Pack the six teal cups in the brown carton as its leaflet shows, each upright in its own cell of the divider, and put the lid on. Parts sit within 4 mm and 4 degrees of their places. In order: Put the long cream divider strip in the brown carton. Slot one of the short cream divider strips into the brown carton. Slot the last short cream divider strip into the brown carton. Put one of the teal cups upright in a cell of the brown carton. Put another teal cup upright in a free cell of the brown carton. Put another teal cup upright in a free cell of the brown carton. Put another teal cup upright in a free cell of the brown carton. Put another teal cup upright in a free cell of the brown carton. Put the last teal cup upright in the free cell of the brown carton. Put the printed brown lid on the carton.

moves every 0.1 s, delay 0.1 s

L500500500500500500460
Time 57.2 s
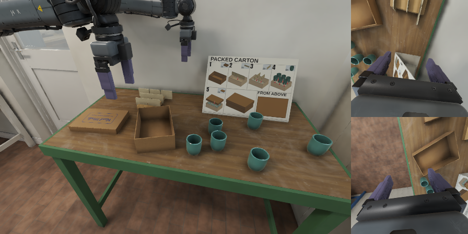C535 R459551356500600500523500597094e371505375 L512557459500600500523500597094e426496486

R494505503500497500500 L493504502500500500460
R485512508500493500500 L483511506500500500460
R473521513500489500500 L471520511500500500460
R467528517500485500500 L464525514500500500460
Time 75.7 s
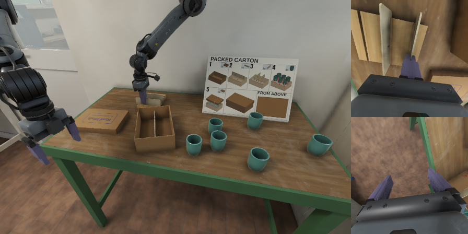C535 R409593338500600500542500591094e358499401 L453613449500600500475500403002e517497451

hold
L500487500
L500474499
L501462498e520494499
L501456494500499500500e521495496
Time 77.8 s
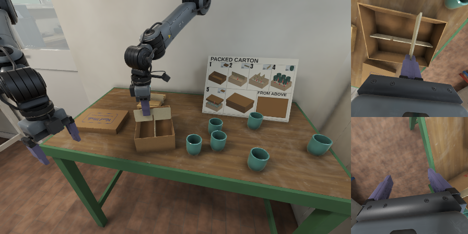C535 R409593338500600500542500591094e358499401 L469591381500600500512500401002e520498446

hold
hold
hold
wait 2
L500504499
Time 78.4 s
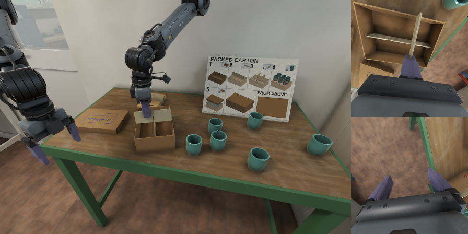C535 R409593338500600500542500591094e358499401 L469592381500600500512500401002e520498446

L500509499500499500500
L499512499
L500514500e491503498
L500517500
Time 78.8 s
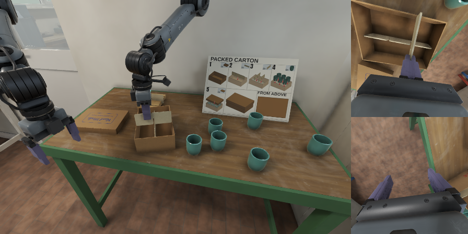C535 R409593338500600500542500591094e358499401 L469596381500600500513500401002e518499445

L500519501
L500522500
L500525500
L499525500
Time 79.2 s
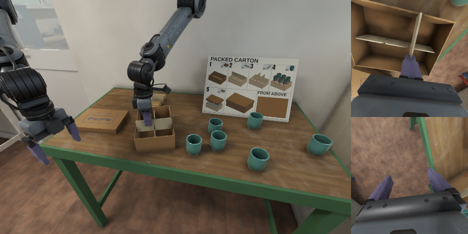C535 R409593338500600500542500591094e358499401 L469605381500600500513500401002e514501441

L500522500
L500515500
L500509500500500500518
L500505499
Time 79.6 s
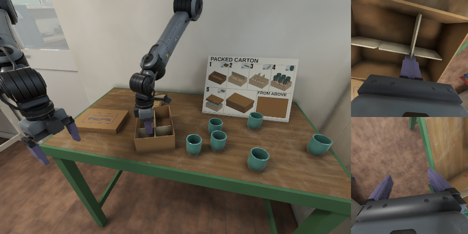C535 R409593338500600500542500591094e358499401 L469613381500600500513500401002e512502438

hold
L500501500
hold
hold
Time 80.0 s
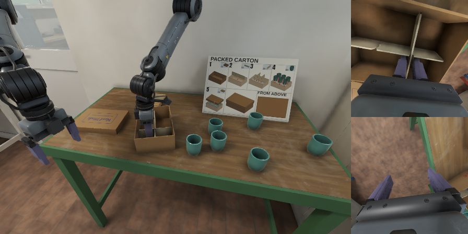C535 R409593338500600500542500591094e358499401 L469614381500600500513500401020e511502438

hold
hold
L500486500
L500471501
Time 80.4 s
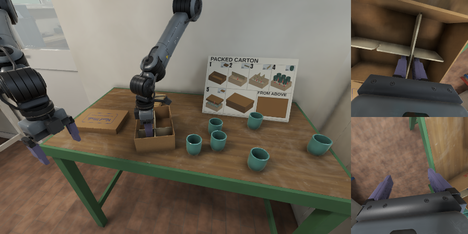C535 R409593338500600500542500591094e358499401 L469614381500600500513500401020e512502439

L500460509500501500500
L499457519500503500505
L498468535501505500500
L498483548501506500500
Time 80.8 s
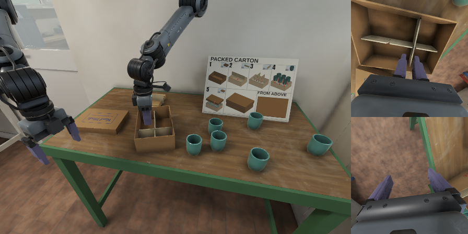C535 R409593338500600500542500591094e358499401 L469597387500600500510500400020e522497448

L497493555500506500500e525486513
L497497556500507500497e520488509
L497499556500507500500e516490507
L497499555500507500500
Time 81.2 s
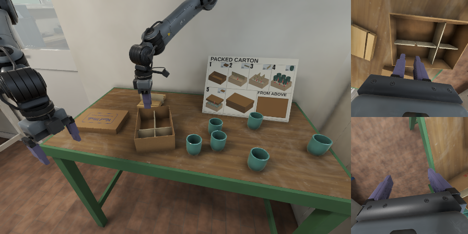C535 R409593338500600500542500591094e358499401 L466593410500600500499500400025e531491453

L497498556500507500507
L497498555500507500500
L497499555500507500500
L496499556500507500500
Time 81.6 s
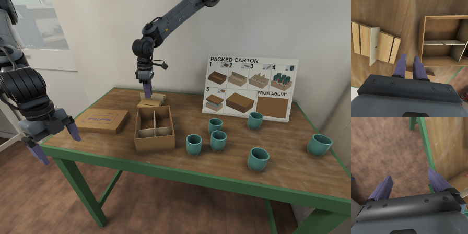C535 R409593338500600500542500591094e358499401 L464593434500600500489500401022e533488456

L496500556500507499500
L497502552500507499500
L497508539500506500500
L499512525501505500500
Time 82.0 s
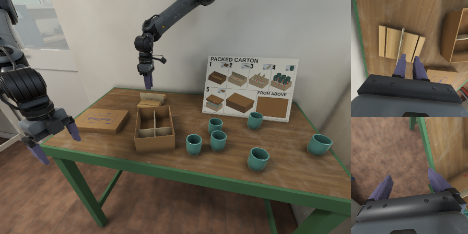C535 R409593338500600500542500591094e358499401 L461593457500600500478500402022e529487461

L500509511
L499503503
hold
L500500500
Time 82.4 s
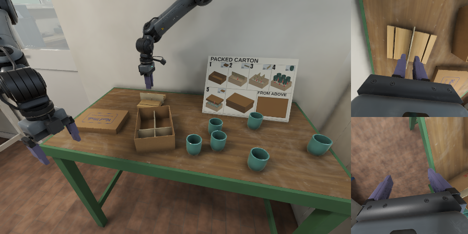C535 R409593338500600500542500591094e358499401 L461596462500600500475500403022e528488462

hold
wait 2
L495508502
L490516503
L489521503
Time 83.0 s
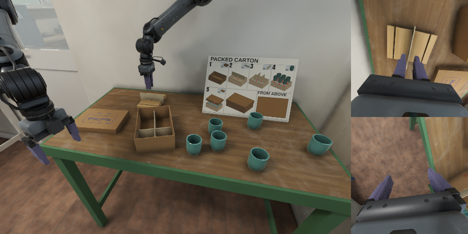C535 R409593338500600500542500591094e358499401 L460599462500600500475500403022e525489462

L492524503
L496524502
L497522500500500501478
L499516500
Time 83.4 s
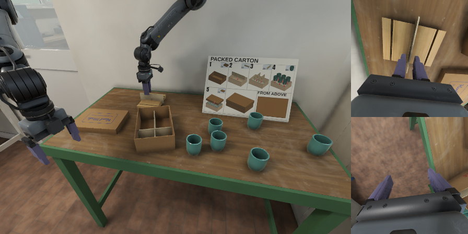C535 R409593338500600500542500591094e358499401 L457609463500600500475500403022e517492460

L501510500500500500500
L500504500
hold
hold
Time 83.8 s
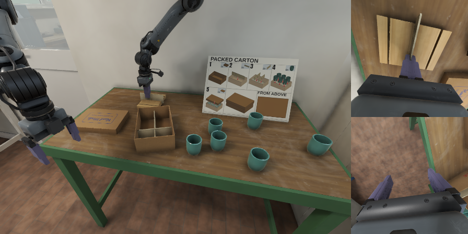C535 R409593338500600500542500591094e358499401 L456613463500600500475500403002e516493459

hold
hold
L500487500
L500472500
L501459498
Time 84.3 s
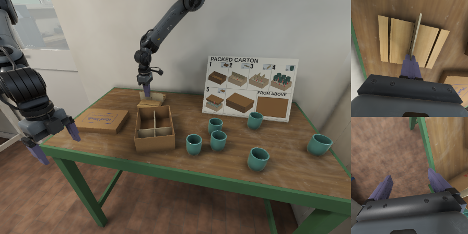C535 R409593338500600500542500591094e358499401 L456607463500600500475500403002e519491461

L501453491500499500500
L503460476500496499500
L505473461499493499500
L506487450499492500500
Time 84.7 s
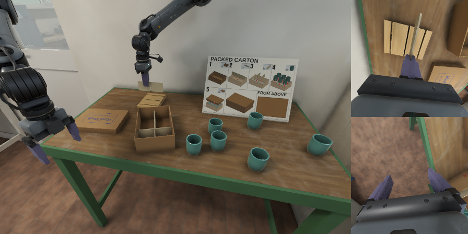C535 R409593338500600500542500591094e358499401 L458590454500600500481500402002e528488461

L507496446500492500500
L506500445500491500500
L506500446500491500500
L506500446500491500500
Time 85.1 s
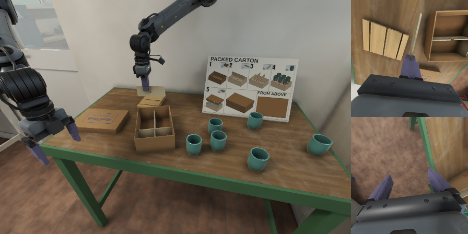C535 R409593338500600500542500591094e358499401 L462589430500600500494500400002e532489456

L507500446500491500500
L507501446500492500500
L506501449499492500500
L505504460499493500500
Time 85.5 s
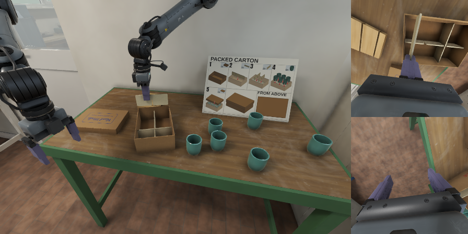C535 R409593338500600500542500591094e358499401 L466590407500600500507500400002e529492453

L503507473500494500500
L502506487
hold
hold
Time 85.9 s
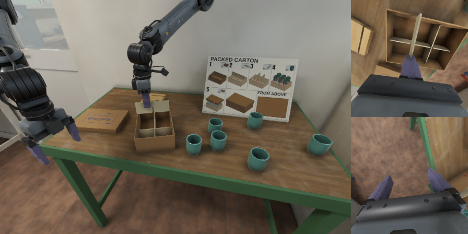C535 R409593338500600500542500591094e358499401 L467592400500600500512500401002e525494453

hold
hold
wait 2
L500504499
L500509499
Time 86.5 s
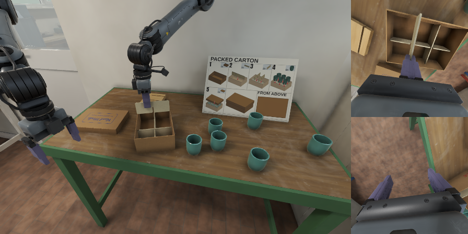C535 R409593338500600500542500591094e358499401 L467592400500600500512500401002e525494452

L499512499
L499514500
L500516500
L500519500
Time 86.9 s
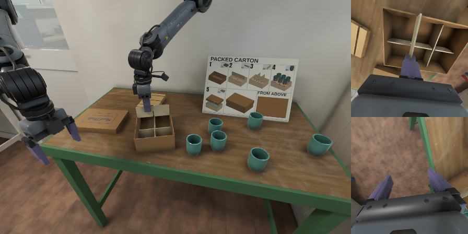C535 R409593338500600500542500591094e358499401 L467599399500600500512500401002e522495452

L500522500
L500525500
L500525500
L500522500
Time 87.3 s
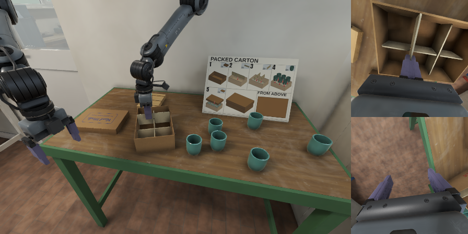C535 R409593338500600500542500591094e358499401 L467609399500600500512500401002e517498449

L500515500
L500509500500500501518
L500505500
hold
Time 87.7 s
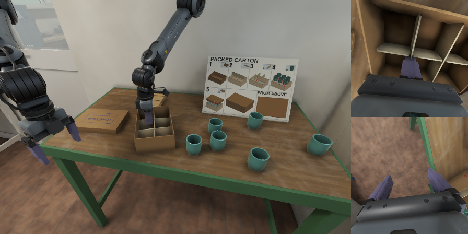C535 R409593338500600500542500591094e358499401 L467614399500600500512500401002e515499447

L500502500
hold
hold
hold
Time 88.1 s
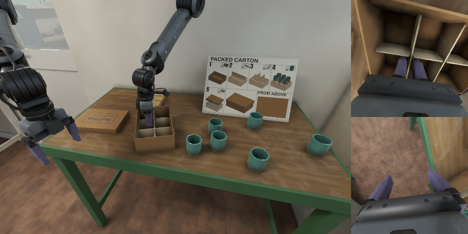C535 R409593338500600500542500591094e358499401 L467614399500600500512500401020e515499447

hold
hold
L500488501
L501474500
L505463497
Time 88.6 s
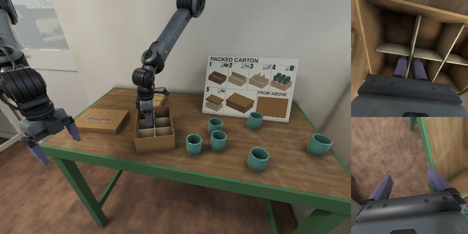C535 R409593338500600500542500591094e358499401 L467611399499600500512500401020e518498449

L511459490500500499487
L521468481500501499500
L531481473500502500500
L537492468500502500500
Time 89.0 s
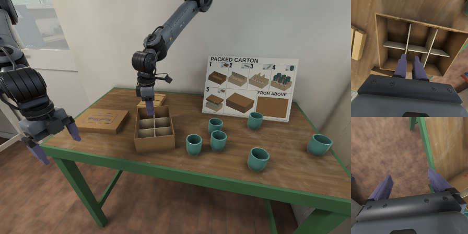C535 R409593338500600500542500591094e358499401 L474596394500600500511500401014e525494453

L539498467500502500500
L538501467500502500500e490504498
L539502467500502500500
L538502467500502500500
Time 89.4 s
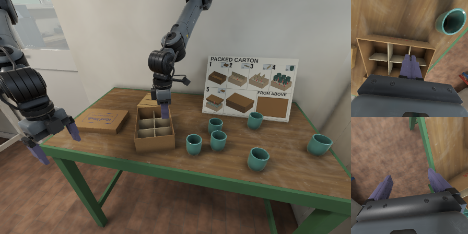C535 R409593338500600500542500591094e358499401 L491595380500600500508500400003e522495452

L539501466500502500500
L538502467500502500500
L536505470500502500500
L526510477
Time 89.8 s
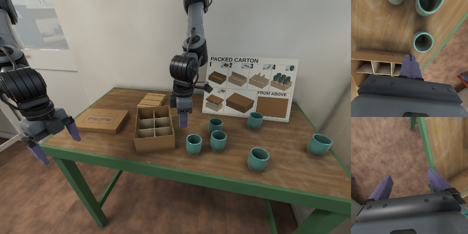C535 R409593338500600500542500591094e358499401 L509596367500600500505500400003e520499442

L516513486500501499500
L507509494
hold
L501500501500500500500
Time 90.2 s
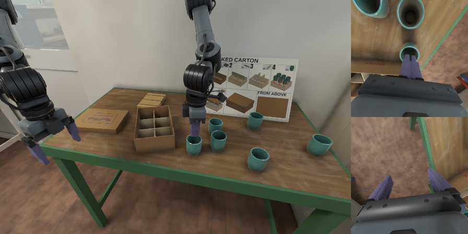C535 R409593338500600500542500591094e358499401 L515600362500600500503500400003e522500437

L500500501
hold
hold
L499506501
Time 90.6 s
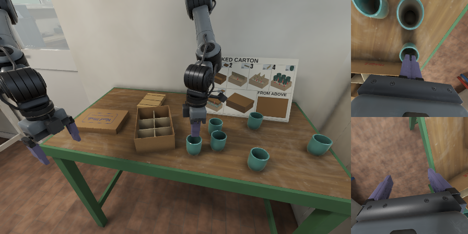C535 R409593338500600500542500591094e358499401 L515600362500600500503500400003e522500438

L498513501
L499517500
L500518500500500500527
L500515500
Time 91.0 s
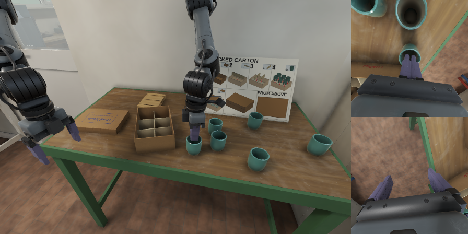C535 R409593338500600500542500591094e358499401 L515607362500600500503500400003e523501434

L500511500
L500506500
hold
hold
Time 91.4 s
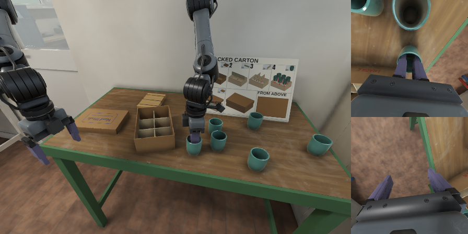C535 R409593338500600500542500591094e358499401 L515610362500600500503500400021e523501432

hold
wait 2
L499485500e497499510
L498469501
L493458506500501500500
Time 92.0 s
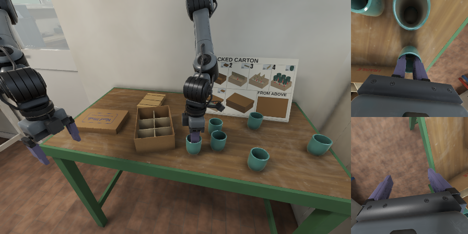C535 R409593338500600500542500591094e358499401 L514606362500600500503500400022e522501437

L487454512
L478461523500501500500
L469472531500502500500
L463484536500502500500
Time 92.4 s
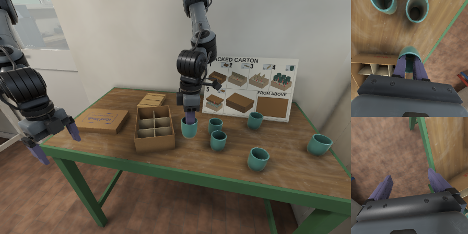C535 R409593338500600500542500591094e358499401 L507588369500600500502500400022e520496450

L460493537500502500500
L459498538501503500500
L459499539500503501500e522489502
L459500539500502501500
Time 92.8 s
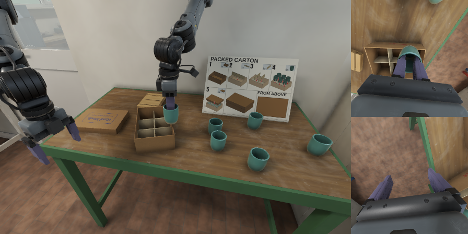C535 R409593338500600500542500591094e358499401 L489585384501600500498500400022e530491455

L460500539500502500500
L460500538500502500500
L462501538500502500500
L469504532501502500500
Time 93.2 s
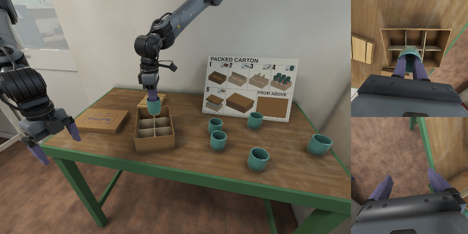C535 R409593338500600500542500591094e358499401 L471585400500600500495500400023e536491447

L478507522501502501500
L489505511
L496501504500501500500
hold
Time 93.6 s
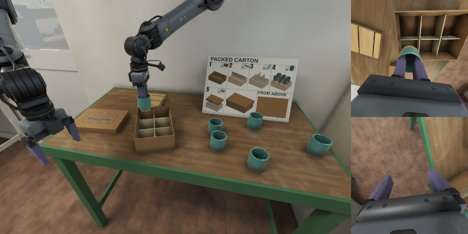C535 R409593338500600500542500591094e358499401 L463587408500600500493500400023e534493445

hold
hold
hold
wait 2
L500506500
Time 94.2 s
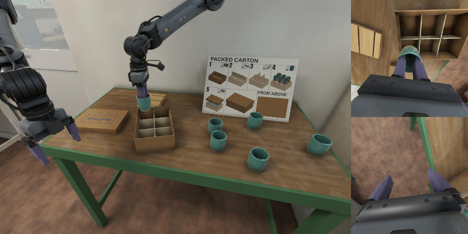C535 R409593338500600500542500591094e358499401 L462587408500600500492500400023e534493445

L500515501
L500524501
L501531500
L500534500
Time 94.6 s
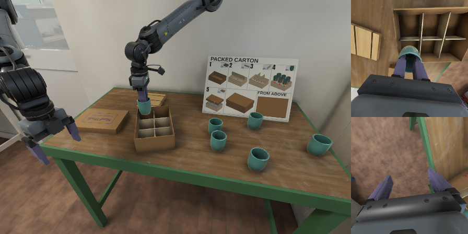C535 R409593338500600500542500591094e358499401 L462595408500600500492500400023e529495445

L500532500
L500524500
L500514500500500501490
L500507500
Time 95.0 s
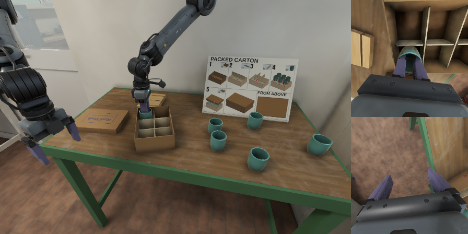C535 R409593338500600500542500591094e358499401 L462608408500600500492500400023e524498444

L501503500
L500501500
hold
hold
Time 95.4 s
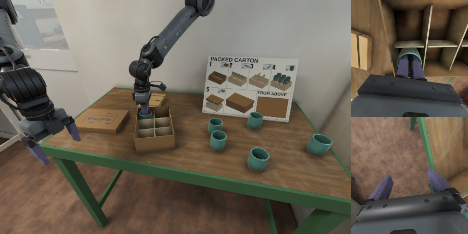C535 R409593338500600500542500591094e358499401 L462609408499600500492500400013e524498444

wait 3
L501487500
L504473499
L516467496500500499500
L529469491500501499494
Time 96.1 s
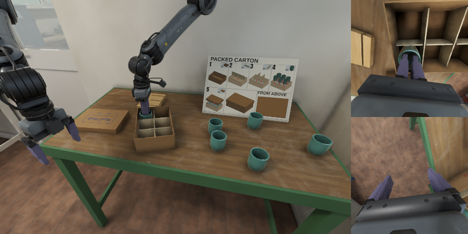C535 R409593338500600500542500591094e358499401 L464602408499600500492500400013e530495446

L541481487500502500500
L548493486500502500500
L551499486500502500500
L551501485500502500500e518485508
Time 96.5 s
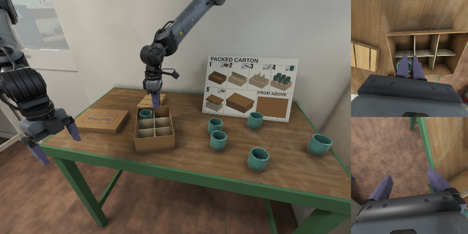C535 R409593338500600500542500591094e358499401 L482595403500600500490500401009e542487450

L551501485500502500500
L550501486500502500500
L551501485500503500500
L551501484
